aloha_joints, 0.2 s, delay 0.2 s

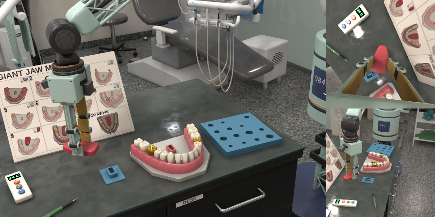R joints 2 68 53 0 59 34, 1080 -44 82, 1 0 -100, -59 -81 -1, 54. Torso joints 155. Base. Camera 1235 996 689, -35 -83 -45, -91 42 -6
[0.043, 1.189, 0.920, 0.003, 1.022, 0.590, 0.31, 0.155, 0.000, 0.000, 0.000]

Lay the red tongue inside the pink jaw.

[0.026, 1.059, 1.117, -0.004, 0.971, 0.041, 0.25, 0.155, 0.000, 0.000, 0.000]
